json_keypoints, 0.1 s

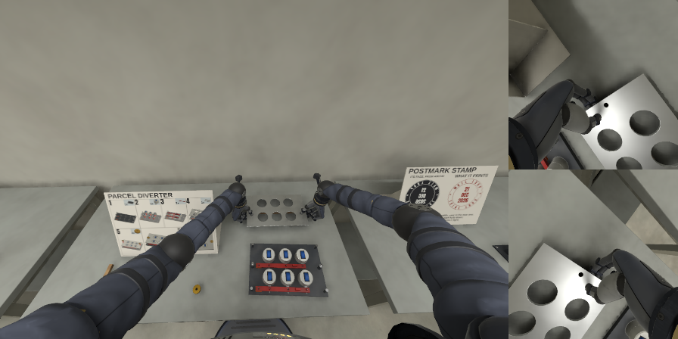R 562 -270 30, 0 64 -76, 0 -76 -64, 8, tips 15 35 123, 24 59 125, 7 58 124, -10 40 64, -22 39 58. L 564 5 31, -1 -64 -77, -1 -77 64, 8, tips 16 -36 123, 23 -60 126, 6 -58 125, -10 -41 65, -21 -39 58. Base. Camera 132 -3 798, 70 -3 -71, -4 -100 0
{"right": {"points": [561.8, -347.5, 122.1, 562.4, -259.4, 39.4, 562.2, -280.8, 21.4], "thumb": [15.3, 35.4, 122.9], "index": [23.6, 59.0, 124.8], "middle": [6.5, 57.8, 124.0], "ring": [-10.0, 39.9, 64.2], "little": [-21.5, 39.0, 57.8]}, "left": {"points": [564.6, 82.6, 122.9, 563.9, -5.2, 39.9, 564.1, 16.2, 22.0], "thumb": [15.6, -36.0, 123.0], "index": [23.4, -59.5, 125.6], "middle": [6.4, -58.2, 124.5], "ring": [-9.6, -40.5, 64.7], "little": [-21.4, -39.1, 58.4]}, "base": [0.0, 0.0, 0.000]}

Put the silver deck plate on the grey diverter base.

{"right": {"points": [561.6, -347.3, 122.7, 562.3, -262.4, 37.3, 562.2, -277.7, 24.4], "thumb": [17.3, 53.0, 116.3], "index": [21.4, 48.7, 121.1], "middle": [5.3, 49.8, 120.3], "ring": [-10.0, 39.9, 61.2], "little": [-20.6, 39.7, 55.8]}, "left": {"points": [564.5, 82.2, 123.8, 563.9, -2.6, 38.2, 564.0, 12.8, 25.4], "thumb": [16.6, -52.0, 117.0], "index": [21.4, -47.6, 120.6], "middle": [5.2, -50.7, 121.1], "ring": [-9.6, -40.5, 61.7], "little": [-20.3, -39.1, 56.4]}}
